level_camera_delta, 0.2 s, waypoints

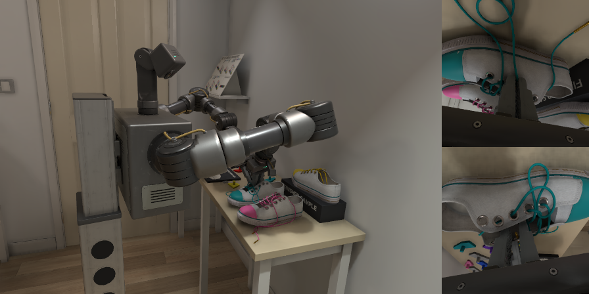R 163 422 1085, -8 91 40, -86 14 -49, 12. L 143 426 1122, 40 79 -47, 86 -15 49, 3. Base. Camera 507, 1 25 97, 100 -4 0

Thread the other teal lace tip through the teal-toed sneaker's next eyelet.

R500504501501500500500 L500500500500500500515 B500500500
